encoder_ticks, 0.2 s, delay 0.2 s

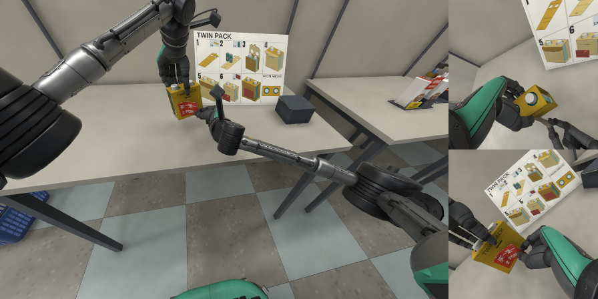R joints 67 38 -66 112 -1 -62 151, 647 -27 88, 63 70 -32, 72 -69 -8, 0, tips 17 45 123, 19 55 125, 7 45 62, -10 43 56, -22 42 51. L joints 106 -2 -64 43 45 -94 58, 699 10 154, -13 -5 -99, -93 -35 14, 45, tips 16 -15 124, 21 -75 125, 4 -74 125, -12 -74 122, -28 -71 109. Torso joints 155. Base. Head -12 32. Camera 193 -18 374, 68 -17 -72, -19 -98 5
2815,2481,1295,3321,2039,1341,3763,0,17,45,123,19,55,125,7,45,62,-10,43,56,-22,42,51,3251,2031,1325,2543,2565,974,2706,45,16,-15,124,21,-75,125,4,-74,125,-12,-74,122,-28,-71,109,155,0,0,2048,1917,2413

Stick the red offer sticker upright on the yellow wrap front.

2802,2495,1285,3371,2022,1307,3779,0,21,60,116,19,40,118,7,44,63,-10,43,56,-21,41,51,3251,2030,1326,2540,2566,974,2704,30,14,-35,120,22,-65,123,5,-66,122,-11,-71,121,-27,-69,109,156,0,0,2048,1917,2413
